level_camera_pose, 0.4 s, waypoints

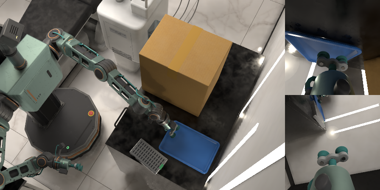R -366 1505 306, 98 0 -21, -1 -100 -1, 40. L 114 1549 501, 55 77 -31, 50 -1 86, 40. Camera 1587, -4 91 42, 100 4 0
R408876327598500479499400499040 L528887375555577469550499586040

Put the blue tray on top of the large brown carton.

R409876327 L528894375
